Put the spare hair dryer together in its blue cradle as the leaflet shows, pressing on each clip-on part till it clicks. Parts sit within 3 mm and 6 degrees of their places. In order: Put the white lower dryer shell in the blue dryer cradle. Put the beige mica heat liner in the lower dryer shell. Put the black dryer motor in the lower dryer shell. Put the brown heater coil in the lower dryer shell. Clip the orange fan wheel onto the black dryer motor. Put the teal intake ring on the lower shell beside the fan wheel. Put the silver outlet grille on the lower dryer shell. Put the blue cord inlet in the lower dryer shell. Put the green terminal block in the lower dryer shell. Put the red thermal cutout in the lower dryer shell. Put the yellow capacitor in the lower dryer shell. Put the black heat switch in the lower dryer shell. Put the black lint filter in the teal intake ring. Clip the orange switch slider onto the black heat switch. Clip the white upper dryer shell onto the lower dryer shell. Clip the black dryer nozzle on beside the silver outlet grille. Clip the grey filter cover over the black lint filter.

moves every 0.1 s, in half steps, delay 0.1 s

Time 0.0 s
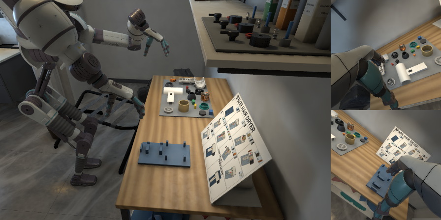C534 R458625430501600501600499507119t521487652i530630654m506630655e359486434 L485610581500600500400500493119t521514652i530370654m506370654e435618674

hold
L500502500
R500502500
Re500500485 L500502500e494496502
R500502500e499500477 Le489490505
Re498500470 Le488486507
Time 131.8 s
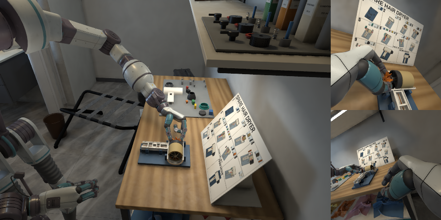C534 R433664368540549577591475469006t522545653i530571655m506571654e285630287 L515666435497556417400500504016t521468653i523419655m509446582e417584550

L500500488
L500502488499502502500m500499499
L499502490t501493499i501507499
L498500492t501492498i501508498
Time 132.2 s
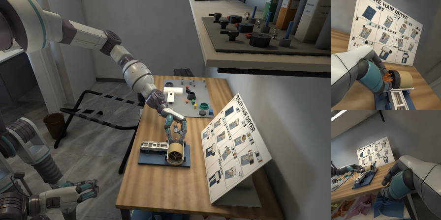C534 R433664368540549577591475469006t522545653i530571655m506571654e285630287 L515666433497556417400500504013t521466653i523421654m509445579e418584550

Lt501490498i501510498
L498502492t502488497i502512497
Lt502486497i502513497
Lt502484496i502515496
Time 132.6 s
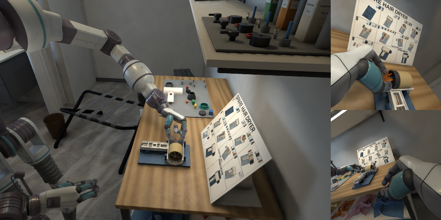C534 R433664368540549577592475469006t522545653i530571655m506571654e285630287 L515666433497556417400500504013t521466653i523421654m509444579e418584550

Lt502483496i503517495
hold
hold
L498502496
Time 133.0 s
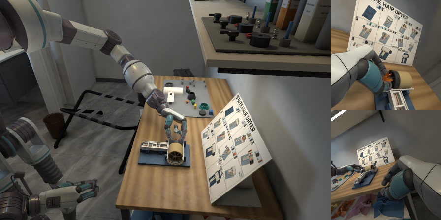C534 R433664368540549577591475469006t522545653i530571655m506571654e285630287 L515666433497556417400500504013t521466653i523421654m509444579e418584549

L499502502
L500502504
L500502507
Lt501488497i501511497m500500499
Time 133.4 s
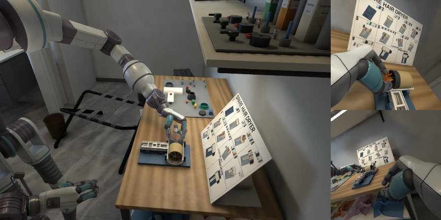C534 R433664368540549577591475469006t522545653i530571655m506571654e285630287 L515666433496556417400500504013t522466653i524421655m509444579e418584550

L500500504t500493498i500507498
L498500503501500498500
Lt501491498i501509498
Lt501492499i501506499
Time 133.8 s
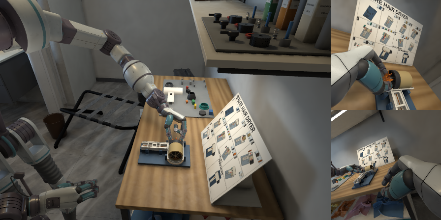C534 R433664368540549577591475469006t522545653i530571655m506571654e285630287 L515666434497556417400500504014t522467653i523421654m509444578e417585550

Lt501490498i501508498
Lt501487497i502511497
L500500500t500489498i501510498
L501500498t500488497i501511497
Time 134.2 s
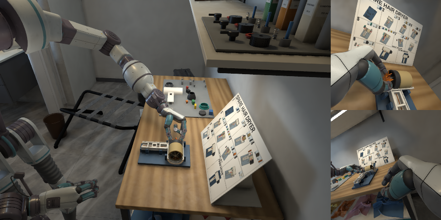C534 R433664368540549577591475469006t522545653i530571655m506571654e285630287 L515666434497556417400501504014t523467653i523421654m509444578e417585550

Lt500492498i501507498
Lt500494499i501505499
Lt500498500i500502500
Lt500501500i500500501
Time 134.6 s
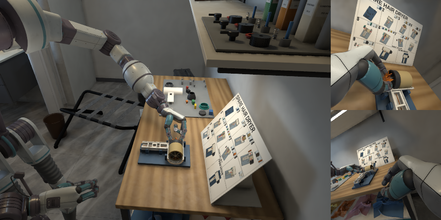C534 R433664368540549577591475469006t522545653i530571655m506571654e285630287 L515666434497556417400500504014t522467653i523421654m509444578e417585550

Li500499500
Lt500501500
Lt500501500i500498500
Lt500504500i499496500
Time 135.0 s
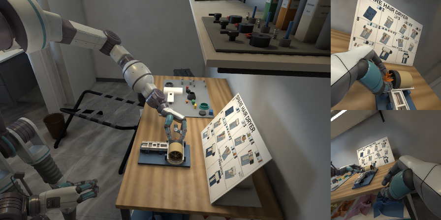C534 R433664368540549577591475469006t522545653i530571655m506571654e285630287 L515666434497556417400500504015t523468653i524420655m509444578e417585550

Lt499508500i498490500m500501504
Lt499511500i498486500m500502508
Lt499511500i498485500m500501511
Lt498509500i499495500m500501509
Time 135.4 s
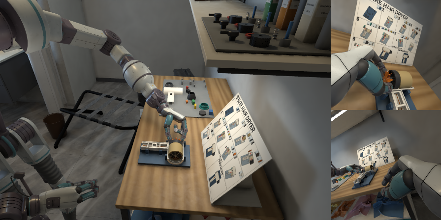C534 R433664368540549577591475469006t522545653i530571655m506571654e285630287 L515666434497556417400501504023t523473653i522412655m509446582e417584550

Lt497508500i499496500m499499506
Lt497508500i500502500m499499504
Li500503500
Lt496508500
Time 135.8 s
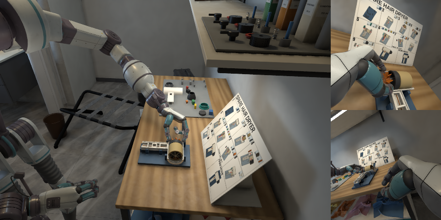C534 R433664368540549577591475469006t522545653i530571655m506571654e285630287 L515666434497556417400500504029t523476653i521406654m508446591e418584550

Lt496507501
Lt495507501i500501500
hold
L496504502t495508501
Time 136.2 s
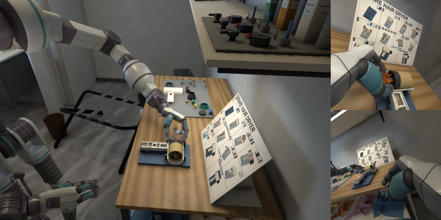C534 R433664368540549577591475469006t522545653i530571655m506571654e285630287 L515666434497556417400500504029t523476653i522408655m508445593e418584550

L498502511t494508501
L498496522t496505500
L500476528t499496500i500502500
L503452530t501492499i500504499m500500499
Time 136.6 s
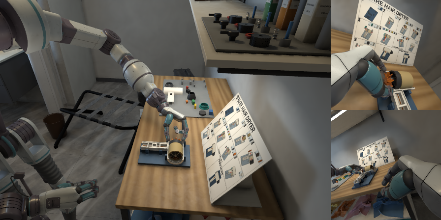C534 R433664368540549577592475469006t522545653i530571655m506571654e285630286 L515665437497556417400500504034t519481654i522408655m508445593e416582552

L510442538512494500500t502496500i500501500
L513448545524488498500t501505500i499493500m501500500
L517462550532484498500t501510500i499488500m500500501
L518482555533484499500t500509500
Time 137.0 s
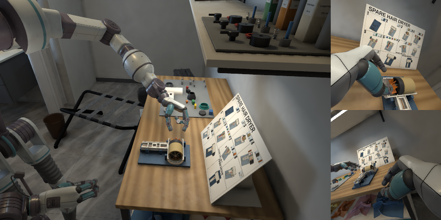C534 R433664368540549577591474469006t522545653i530571655m506571654e285630287 L517655444501563422400501500030t521477653i522408654m508445592e418568556

L522490560534484502500
L521494562536484503500
L523496558536486503500
L524498557536488503500
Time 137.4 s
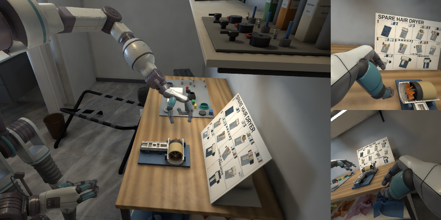C534 R433664368540549577591475469006t522545653i530571655m506571654e285630287 L522653457509580440401502488043t521485653i521398654m508446593e420554557

L531498558536488505500
L537498559537488508500
L541498560536488510500
L546496560537490513500
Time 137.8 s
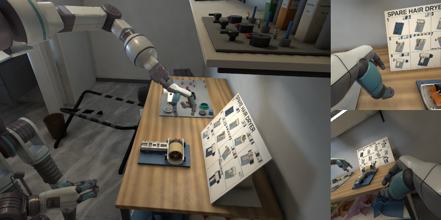C534 R433664368540549577591475469006t522545653i530571655m506571654e285630287 L528653471510592463402502480043t521486653i521398654m508446593e421553557

L549494558536492514500
L550494556535492516500
L554494553535492516500
L554492553535492516500
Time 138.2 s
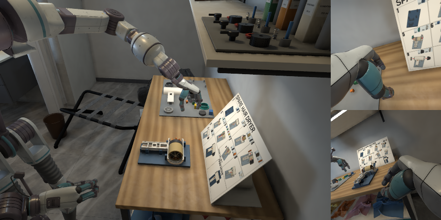C534 R433664368540549577591475469006t522545653i530571655m506571654e285630287 L537653485502599488404498473043t521486653i521398654m508446593e426558553

L554492551535492516500
L554494551536492514500
L553494548537494513500
L553496548537494513500
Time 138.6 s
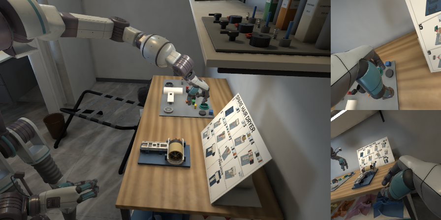C534 R433664368540549577591475469006t522545653i530571655m506571654e285630287 L548651497490599511406494467043t521486653i521398654m508446593e435566546

L551496547538492511500
L549500546538492511500
L549502546538492511500
L548504545538494511500
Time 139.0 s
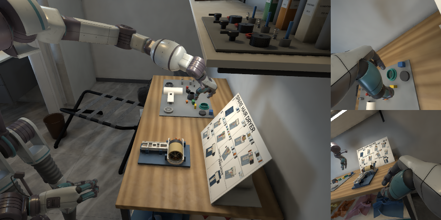C534 R433664368540549577591475469006t522545653i530571655m506571654e285630287 L559649510478590538409494460043t521486653i521398654m508445593e448575531

L544508540534494509500
L538512534531496507500
L527520525524498503500
L519524516518498501500
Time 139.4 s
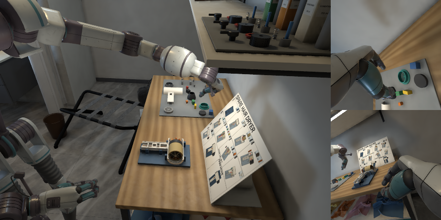C534 R433664368540549577591475469006t522545653i530571655m506571654e285630287 L567650518470579554411497455043t521486653i521398654m508445593e455578521

L509518508
L503508502
hold
hold
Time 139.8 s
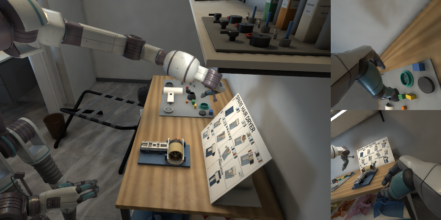C534 R433664368540549577591475469006t522545653i530571655m506571654e285630287 L569653521469574559411499454043t521486653i521398654m508445593e458580516

hold
hold
hold
L502502501
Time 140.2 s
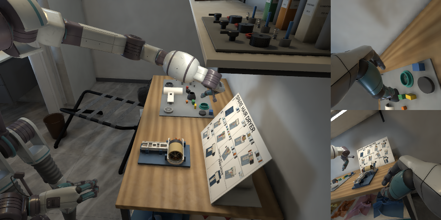C534 R433664368540549577591475469006t522545653i530571655m506571654e285630287 L569653521469574559411500454043t521486653i521398654m508445593e458580516

hold
L501502498
hold
hold
